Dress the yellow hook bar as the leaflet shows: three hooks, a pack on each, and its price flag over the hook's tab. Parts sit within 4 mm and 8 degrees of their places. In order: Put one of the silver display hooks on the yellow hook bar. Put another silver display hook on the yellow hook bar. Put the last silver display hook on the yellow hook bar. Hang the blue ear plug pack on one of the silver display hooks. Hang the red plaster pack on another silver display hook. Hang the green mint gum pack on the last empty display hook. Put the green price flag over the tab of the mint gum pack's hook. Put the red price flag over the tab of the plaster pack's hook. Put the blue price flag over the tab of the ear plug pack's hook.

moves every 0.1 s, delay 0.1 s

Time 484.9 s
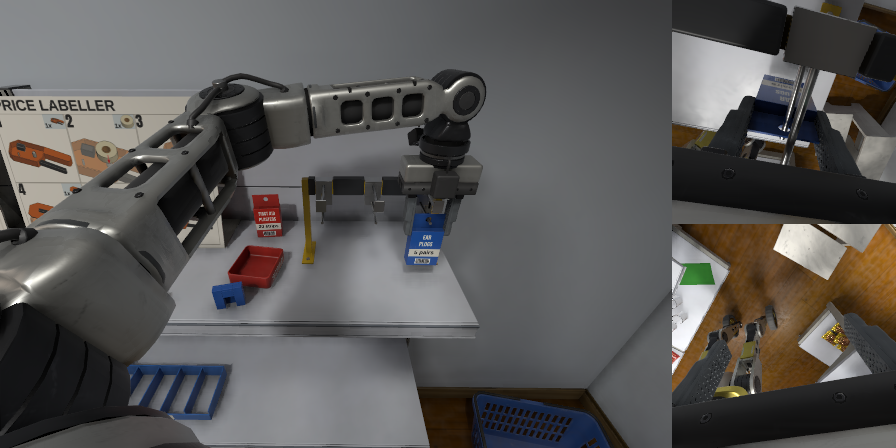C532 R631537232500600500576500435110e612513170 L541570355500600501600500499055e471522338 E541532

L500499505
L500499505
L500500505
L500501505
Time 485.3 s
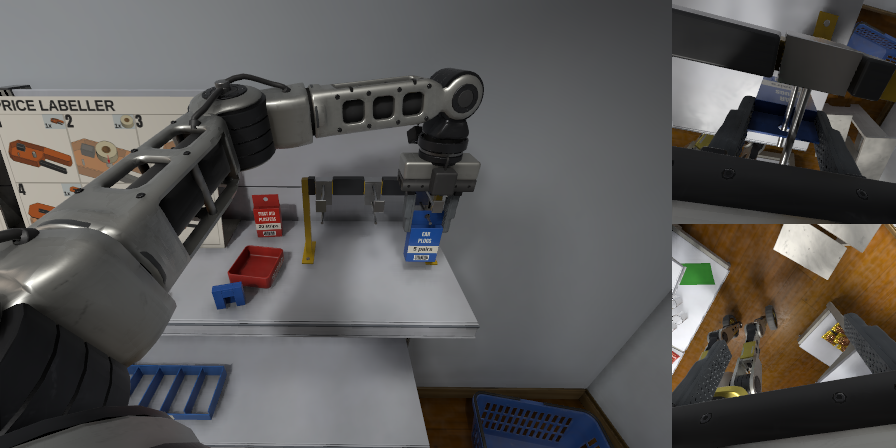C532 R631537232500600500576500435110e612513170 L541570357500600501600500499055e471522338 E541532

L500502504
L500501503
hold
L500500500
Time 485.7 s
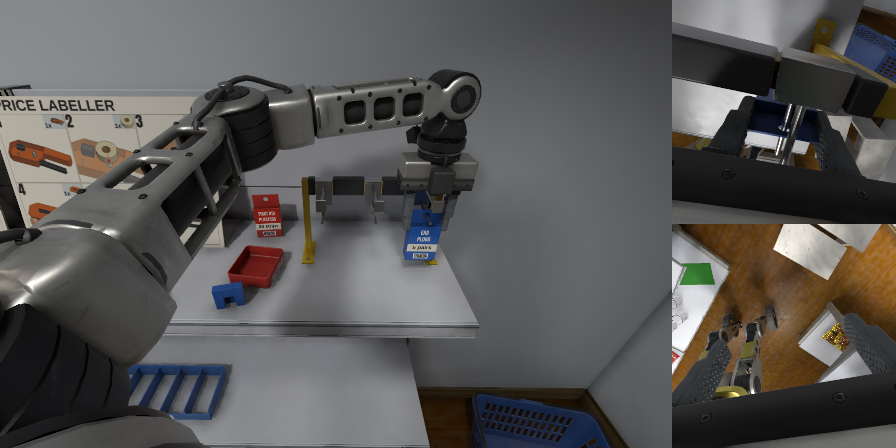C532 R631537232500600500576500435110e612513170 L541571359500600501600500499055e472522338 E541532

hold
hold
L500500500500500500514
hold
L500500501
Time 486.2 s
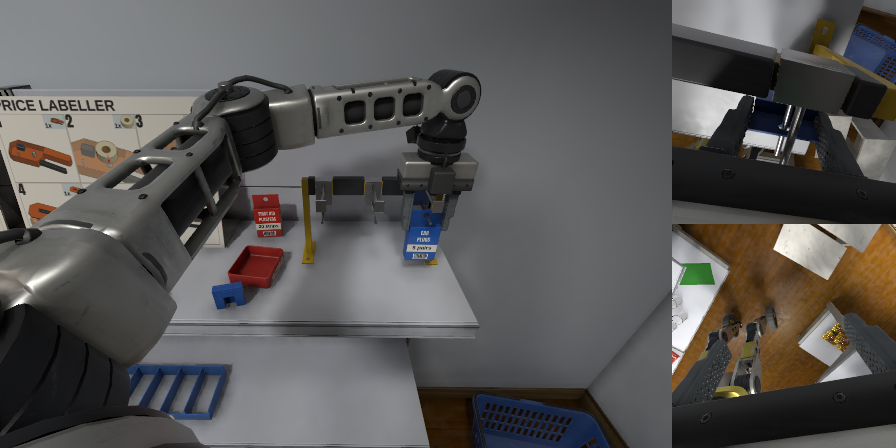C532 R631537232500600500576500435110e612513170 L541571359500600501600500499069e472522338 E541532

hold
L500494500
L500483498
L501470498
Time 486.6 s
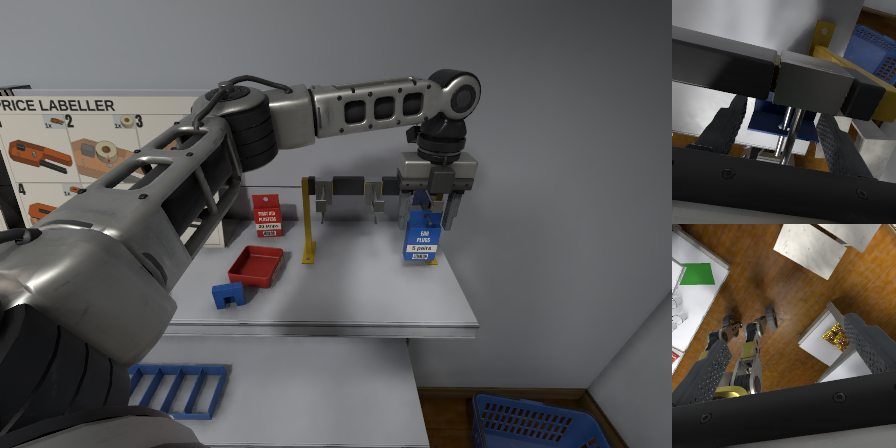C532 R631537232500600500576500435110e612513170 L541570359500600501600500499069e472522338 E541532

L500459499
L500459500
L499468500e506483495
L500480500e504488496
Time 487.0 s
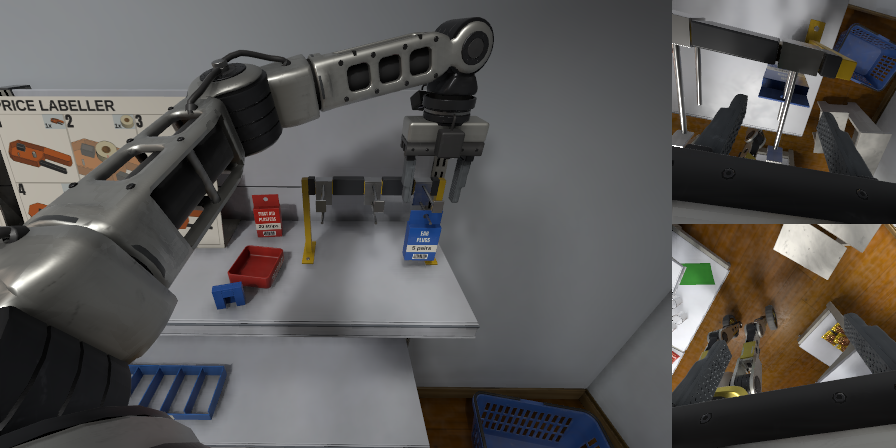C532 R631537232500600500576500435110e613513170 L541555359500600501600500499069e474516336 E541532

L500491501e502494498
hold
hold
hold
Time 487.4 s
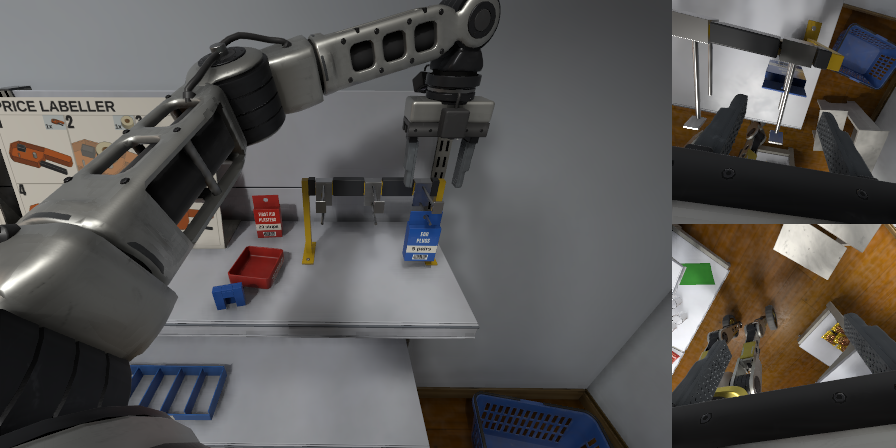C532 R631537232500600500576500435110e613513170 L541550359500600501600500499069e475513335 E541532

hold
L493497509500499500503
L484492519
L476487528499499500500
L470485533499498500500
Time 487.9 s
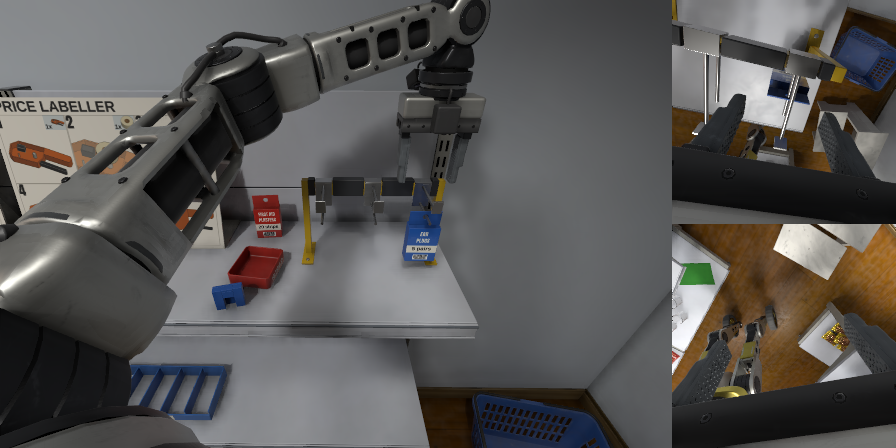C532 R631537232500600500576500435110e612513170 L537548362500600501600500500072e473513336 E541532

L464489532500498500500
L458496528501498500500
L453506522500498500500e465504503
L451513517500498500500
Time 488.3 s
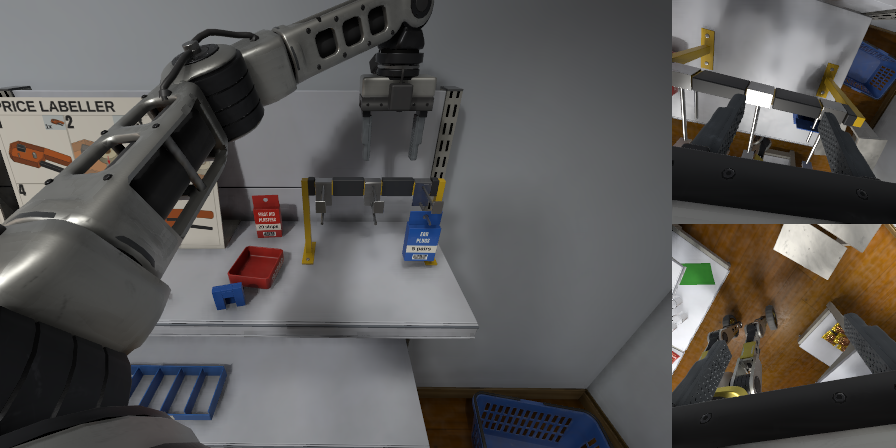C532 R631537232500600500576500435110e612513170 L522544376500600500600500502072e467513336 E541532

L451516512
L452516510500499500500
L452515509500498500500
L452515509500498500500
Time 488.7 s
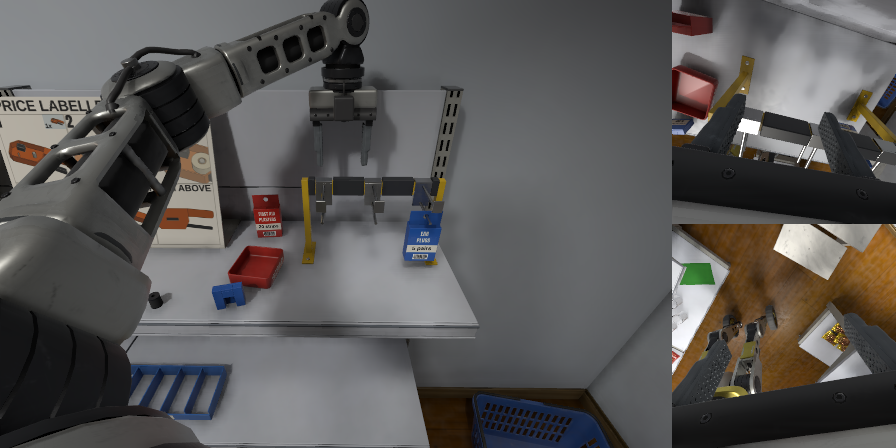C532 R631537232500600500576500435110e613513170 L502550381500600500600500504072e449517337 E541532

L451516510499498501500
L450516510499498501500e469509491
L450515511
L453514510500499500500
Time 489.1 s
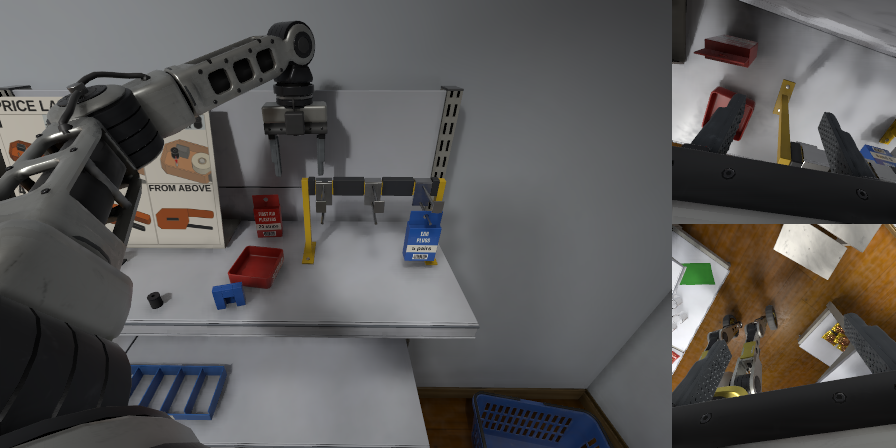C532 R631537232500600500576500435110e612513170 L480557386500600500600500507072e434522334 E541532

L464512508500498500500
L477508505
L489504502
hold
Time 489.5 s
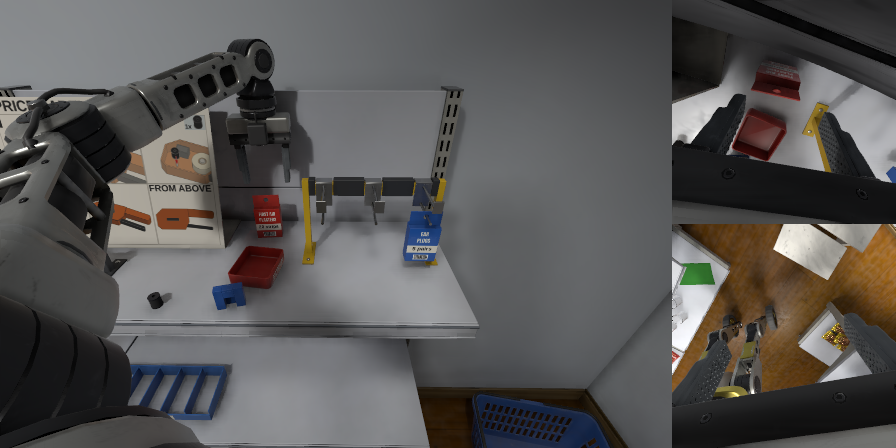C532 R631537232500600500576500435110e613513170 L465562389500600500600500509072e426526331 E541532

hold
L500500500
L500501500
L499510501500501500500
L498520501
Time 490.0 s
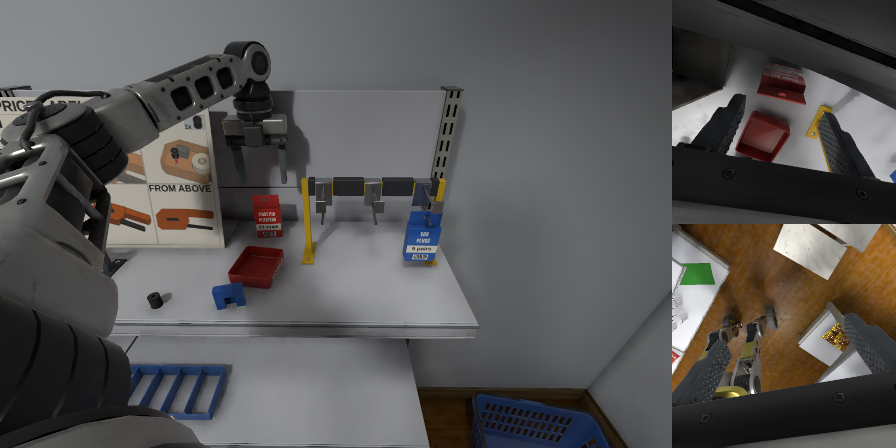C532 R631537232500600500576500435110e613513170 L464562389500600500600500509072e426526331 E541532

L497527501500501500500
L498528501
L499525501
L500520500
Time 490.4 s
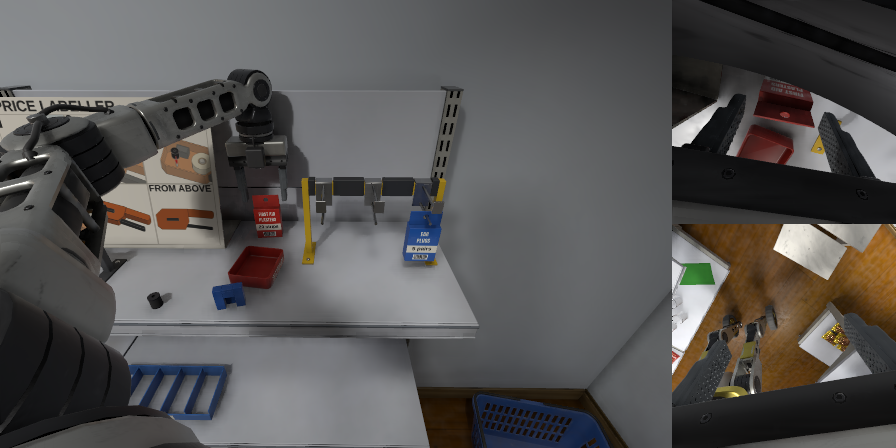C532 R631537232500600500576500435110e613513170 L463574390500600500600500508072e424529330 E541532

L500512500
L500506500
L500502500
hold
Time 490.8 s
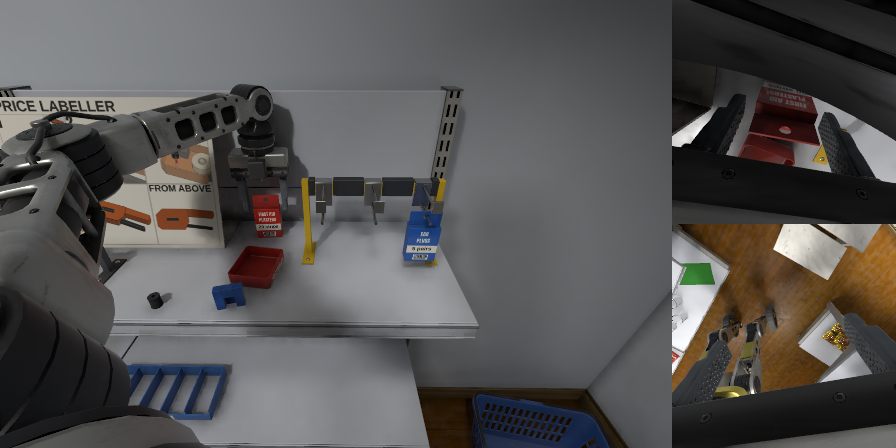C532 R631537232500600500576500435110e613513170 L463578390500600500600500508072e423531330 E541532

L500500500500500500477
hold
hold
hold
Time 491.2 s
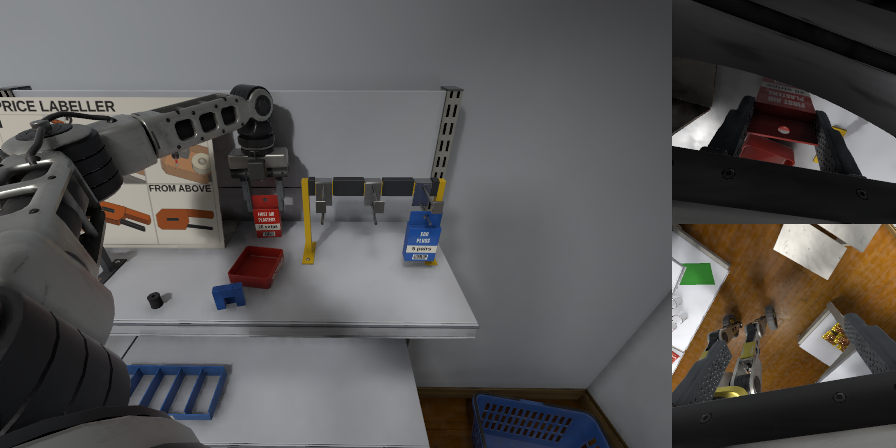C532 R631537232500600500576500435110e613513170 L463578390500600500600500508055e423531330 E541532

hold
L500500500500500500493
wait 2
L499487500
L499473498
L501468489
L502473478
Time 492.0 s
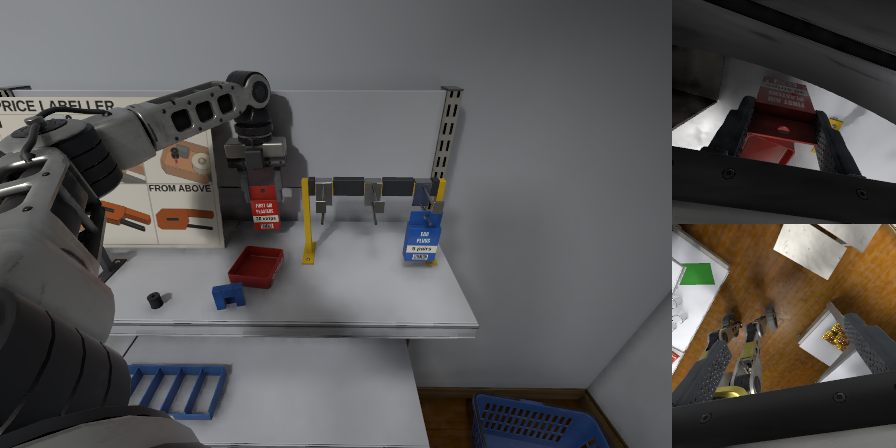C532 R631537232500600500576500435110e613513170 L462571389500600500600500508055e423530330 E541532

L504482464500501500500
L507490453
L509496448500501500500
L510497447499501500500
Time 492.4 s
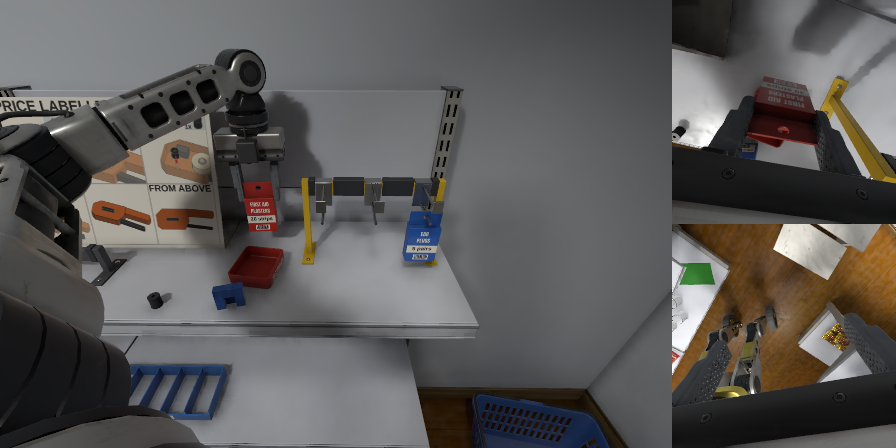C532 R631537232500600500576500435110e613513170 L465564372500600501600500507055e416530325 E541532

L511497446499501500500
L512496446499502500500
L518496448
L526497453499501500500
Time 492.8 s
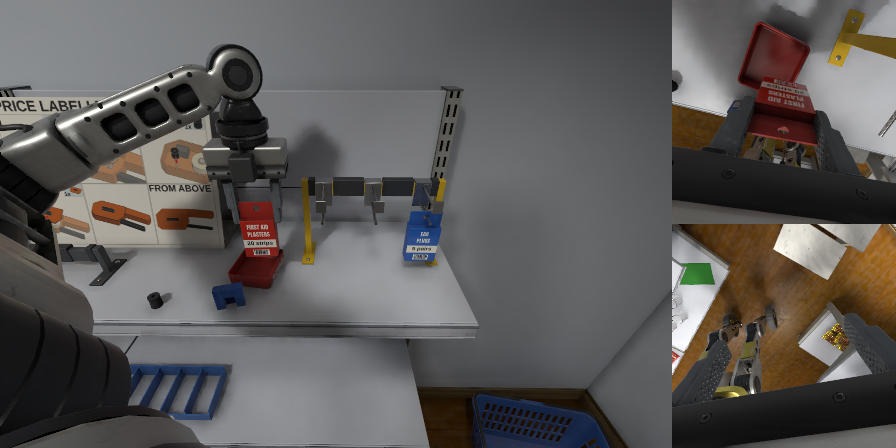C532 R631537232500600500576500435110e613513170 L470563350500600501600500504055e410533320 E541532

L539498464499502500500e518487514
L549499476e531480523
L555499491499501500500e540476526
L557500503499501499500e547479525
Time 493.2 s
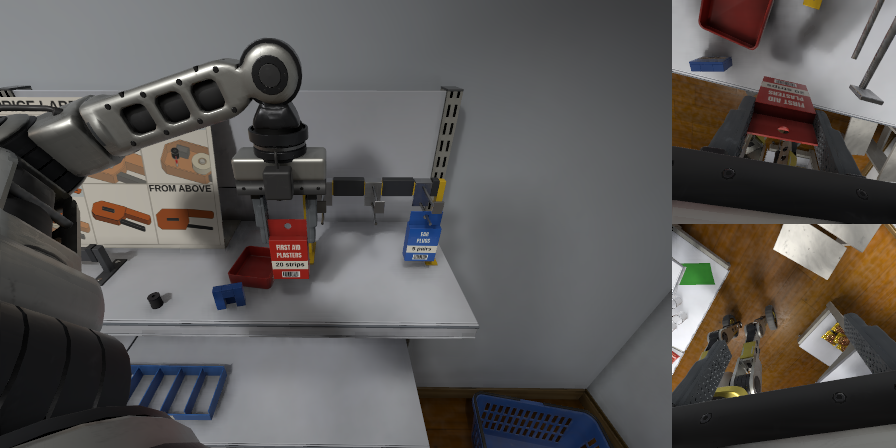C532 R631537232500600500576500435110e613513170 L487562336499600501600501502055e417528325 E541532

L557499510500502499500
L554501511
L547505511
L537510511500501499500
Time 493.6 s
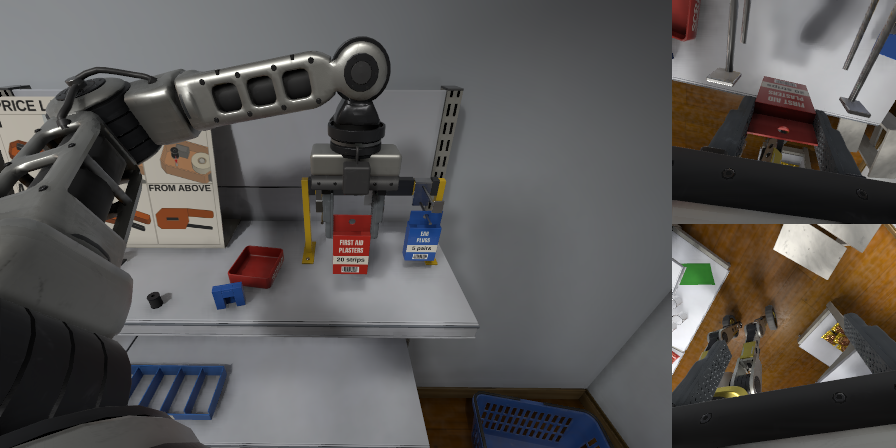C532 R631537232500600500576500435110e612513170 L510562340499600500600501500055e437520335 E541532

L523518512
L511523514
L504519517
L501511518
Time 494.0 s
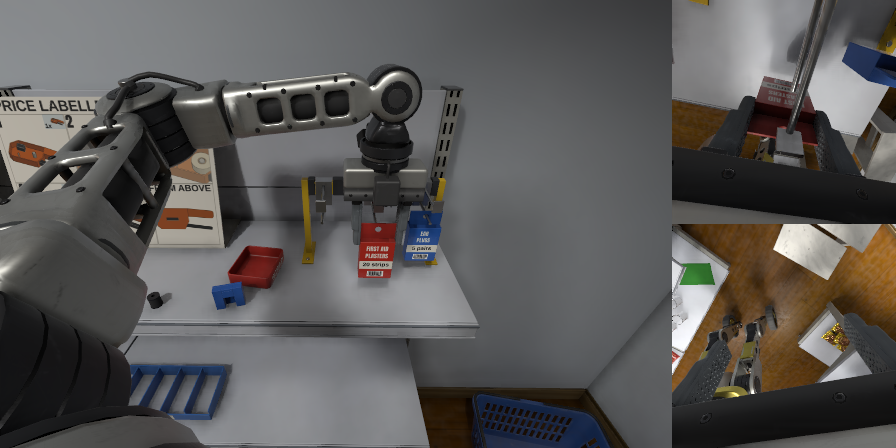C532 R631537232500600500576500435110e613513170 L518569346500600500600500499055e447521337 E541532

L500504512
L500501505
hold
hold
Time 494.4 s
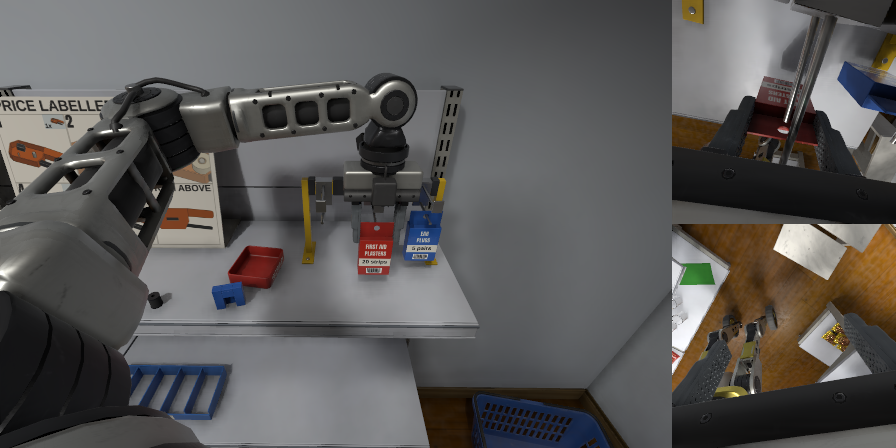C532 R631537232500600500576500435110e613513170 L518571350500600500600500499055e447523338 E541532

hold
L500499502
L500498504
L500498505
L500498505
L500499506501499500500
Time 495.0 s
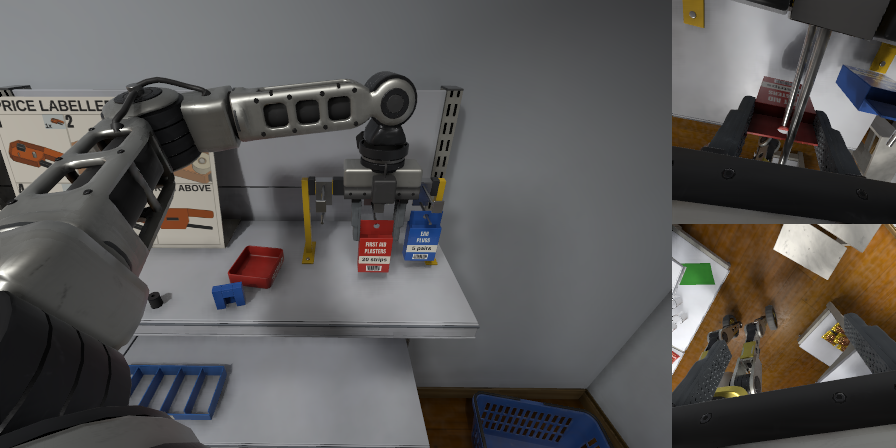C532 R631537232500600500576500435110e613513170 L518571351500600500600500499055e448522338 E541532

L501500506
L501500506500500500500
L500500506
L500500505
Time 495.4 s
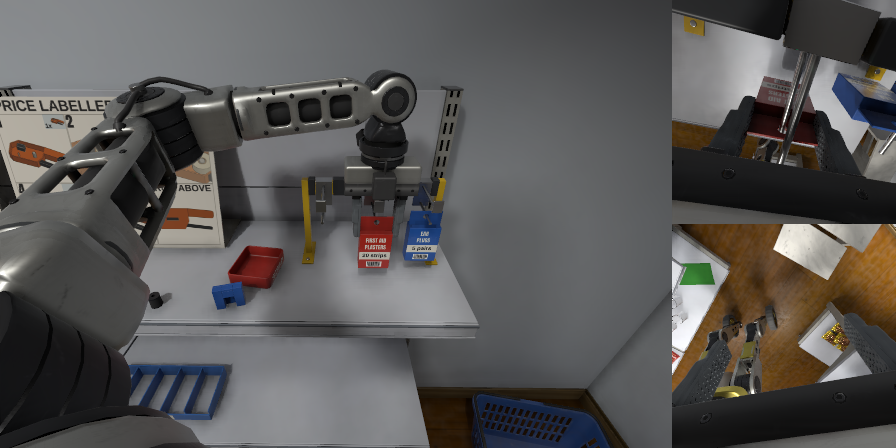C532 R631537232500600500576500435110e613513170 L518570354500600501600500500055e448522338 E541532

L500500505
L500500505
L500500504
L500499505
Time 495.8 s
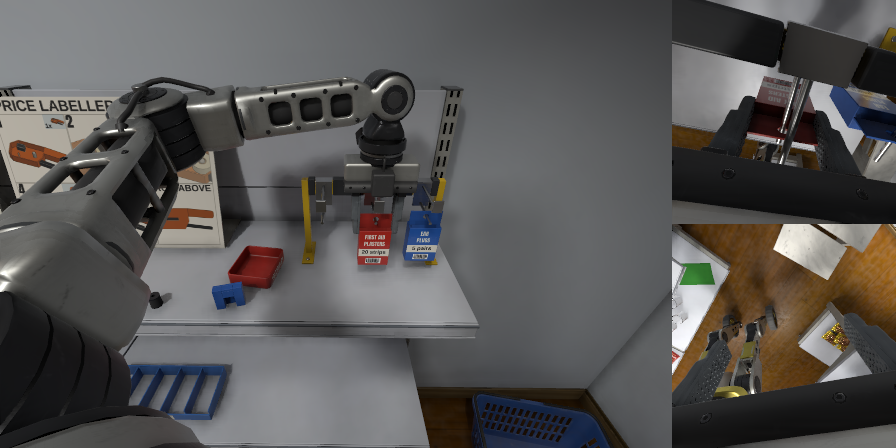C532 R631537232500600500576500435110e613513170 L518570356500600501600500500055e449523338 E541532

L500499506
L500499506
L501500505
L500501505
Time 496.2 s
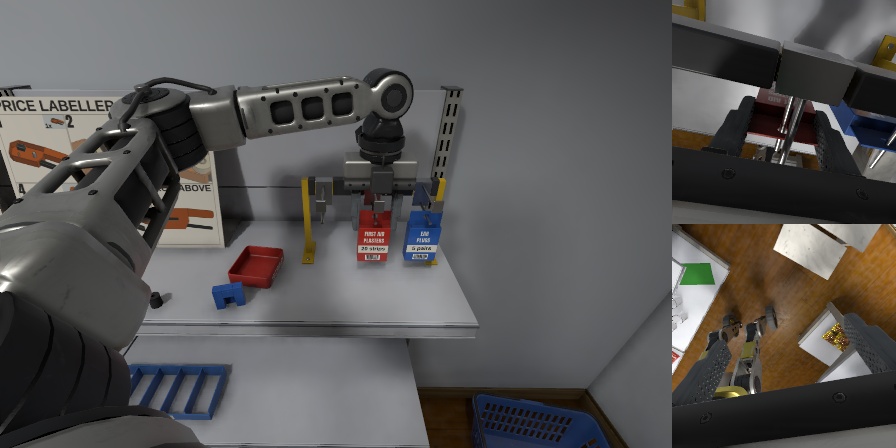C532 R631537232500600500576500435110e613513170 L518570358500600501600500500055e449523338 E541532

L499502505
hold
L500500501
hold
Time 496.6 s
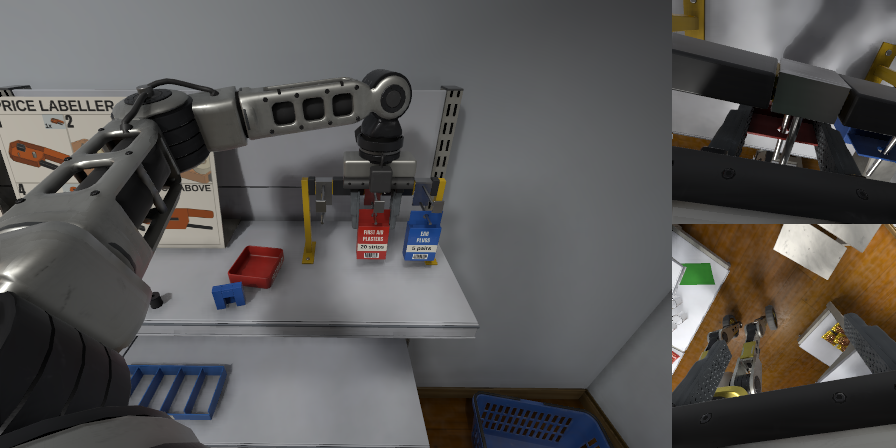C532 R631537232500600500576500435110e613513170 L518571360500600501600500500055e450523338 E541532

hold
L500500500500500500514
hold
hold
hold
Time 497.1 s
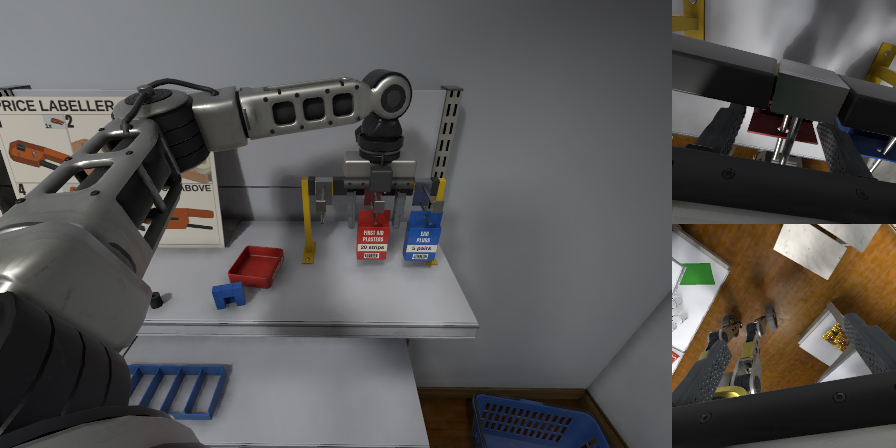C532 R631537232500600500576500435110e613513170 L518571360500600501600500500069e450523338 E541532

L500493500e500494499
L501481500e502489498
L501467499
L500457499500499500500
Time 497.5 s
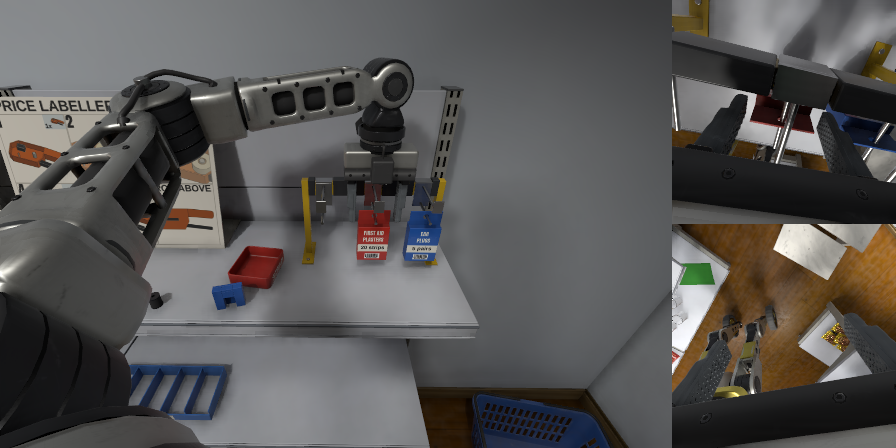C532 R631537232500600500576500435110e613513170 L518565360500600501600500500069e450521338 E541532

L491455503500496500504
L477462508500491500500
L465472514500486500500
L458481518500482500500
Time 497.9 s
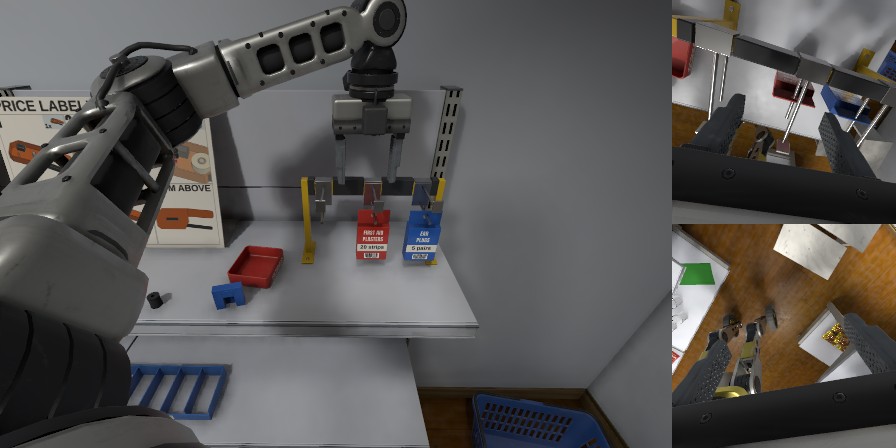C532 R631537232500600500576500435110e612513170 L512548362500600501600500509073e449515336 E541532

L461487517500482500500e477498494
L470490513500486500500
L482493507500491501500
hold
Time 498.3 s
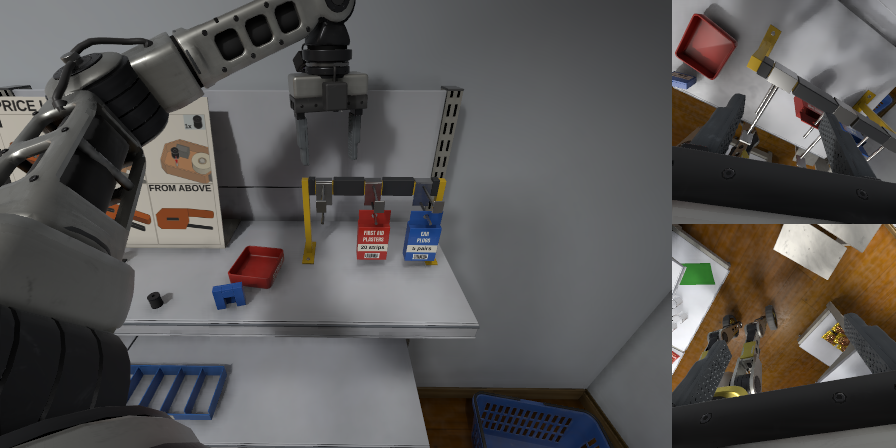C532 R631537232500600500576500435110e613513170 L497542369500600501595499532073e440514334 E541532

L499499501
L500500500500500500500
hold
B500500498
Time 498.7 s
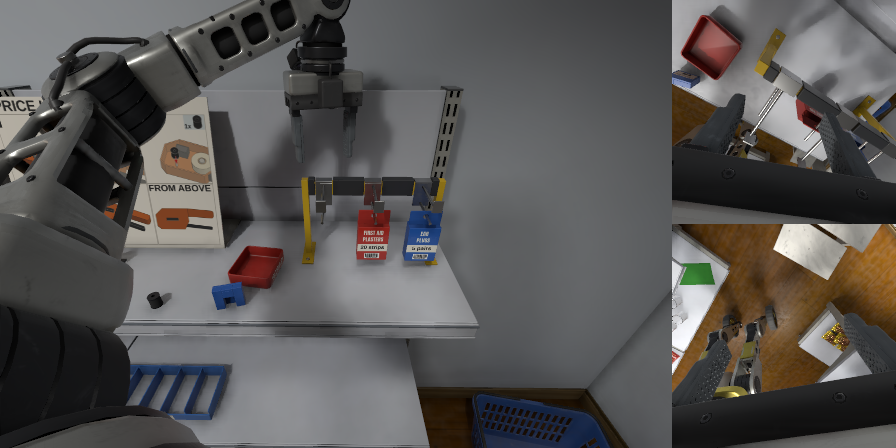C532 R631537232500600500576500435110e613513170 L496542369500600501594500534073e440514334 E541532

B500500490
B500500478
L501500500 B500500465
R501500499 L502500500 B500500455
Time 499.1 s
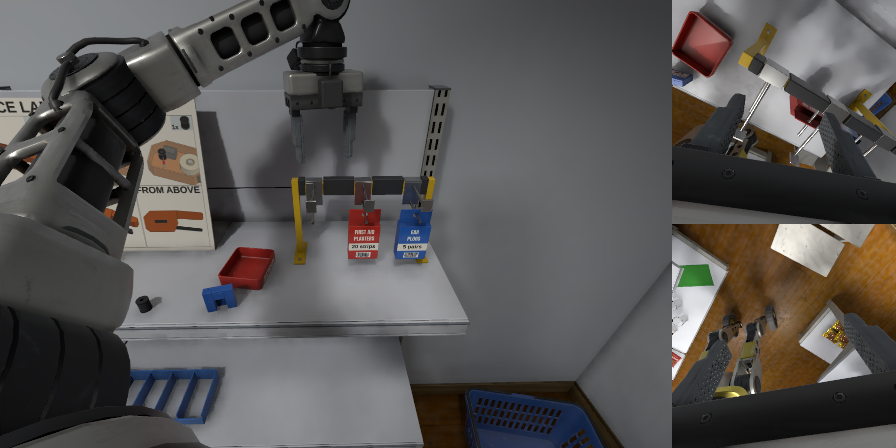C532 R631537232500600500576500435110e613513171 L496542369500600500594500534073e438514333 E541532

R500500499 B500500446
R500500499 B500500437
R500500499 B500500430
L501499499 B500500426
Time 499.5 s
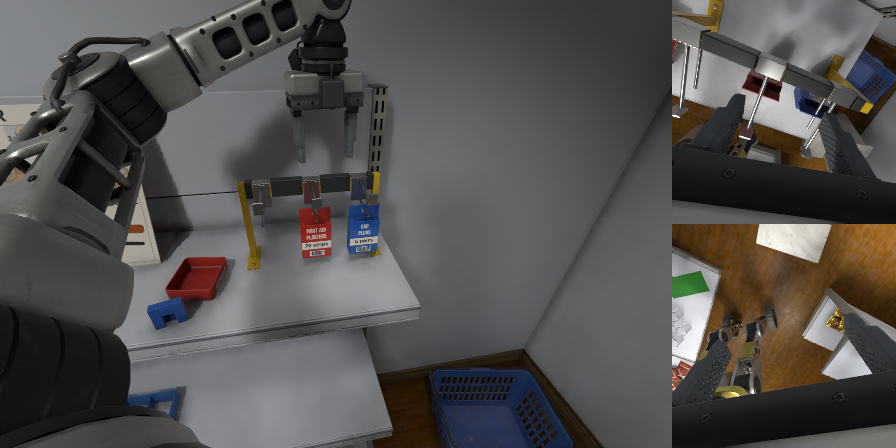C532 R631537232500600500576500435110e614513173 L497542369500600500594500533073e437514332 E541532

R500500499 B500500423
B500500421
L500500500 B500500421
B500500424
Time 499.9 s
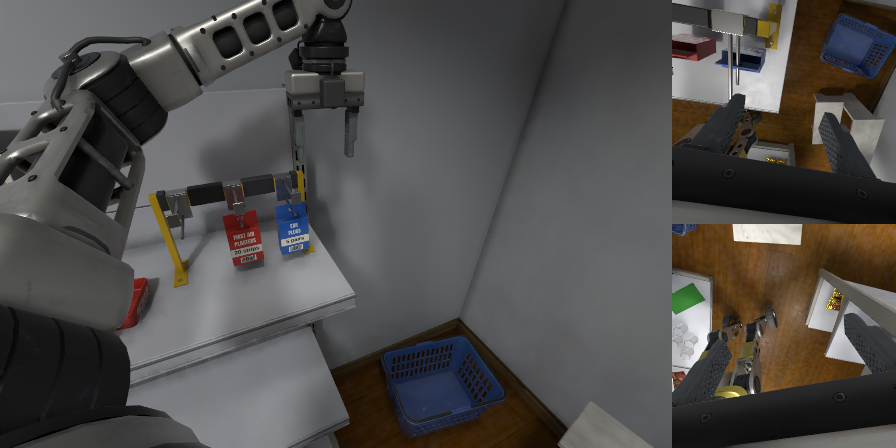C532 R631537232500600500576500435110e614513173 L497542369500600500594500533073e437514332 E541532

B500500429
B500500435
B500500442
L499500500 B500500450
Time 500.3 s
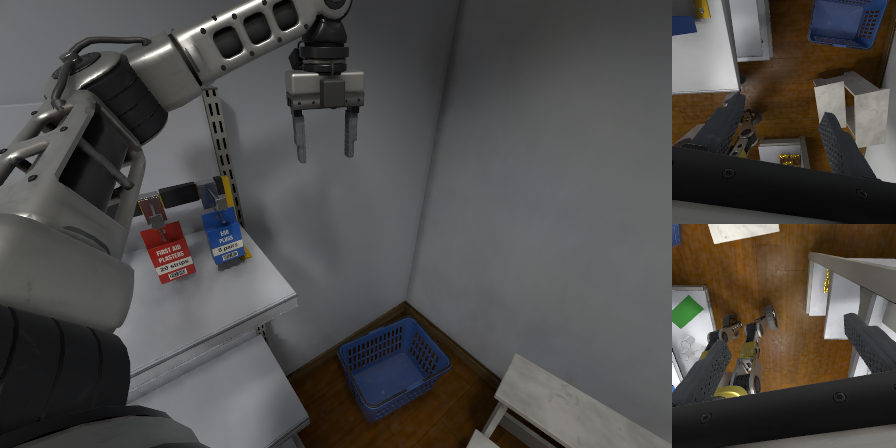C532 R631537232500600500576500435110e613513172 L497542369500600500594500534073e438514333 E541532

R500500501 B500500461
B500500472
L499500501 B500500484
R500500502 L498500501 B499500494
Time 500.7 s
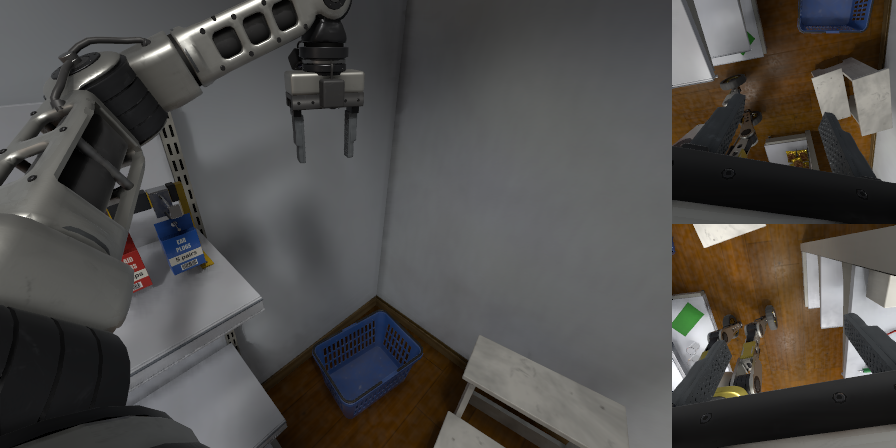C532 R631537232500600500576500435110e613513170 L497542369500600501594500533073e439514334 E540532

B494500500
B487500501
B479500500
L499499498 B471500500
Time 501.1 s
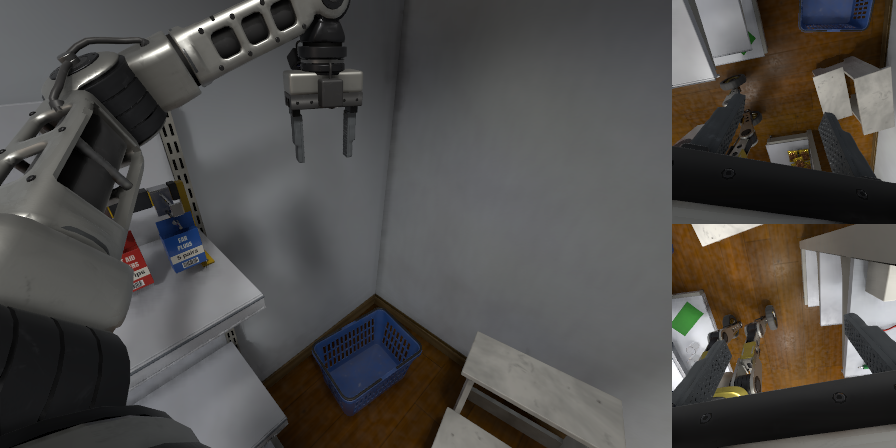C533 R631537232500600500576500435110e613513171 L496542369500600500594500534073e440514334 E540532

B463500500
B456500500
B451500500
B445500500
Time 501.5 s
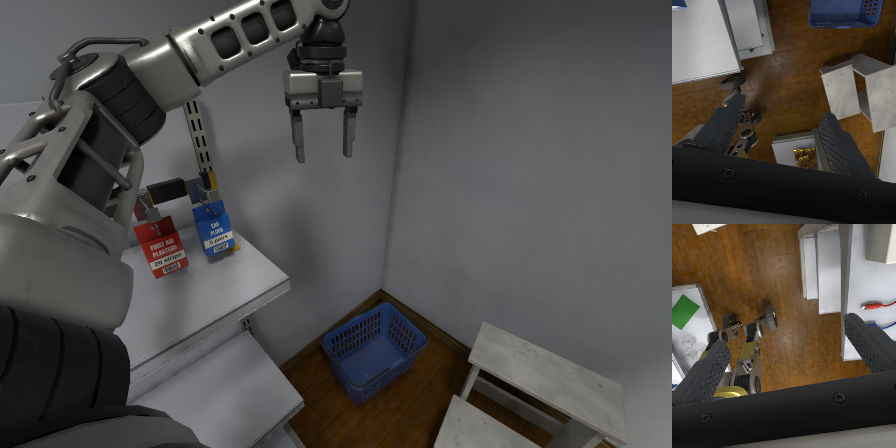C532 R631537232500600500576500435110e614513172 L496542369500600500594500533073e441514336 E540532

B440500499
B436500499
B433500500
B431500500
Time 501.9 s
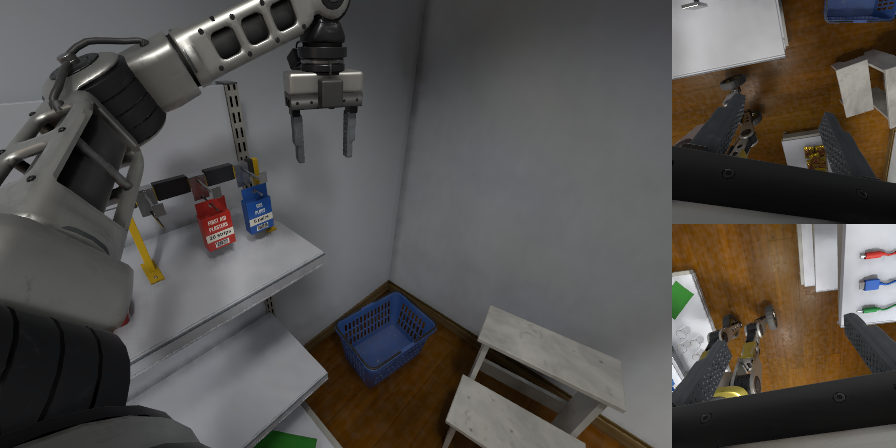C532 R631537232500600500576500435110e615513173 L496542369500600501594500533073e442514337 E541532

B429500500
B428500500
B428500500
B429500500
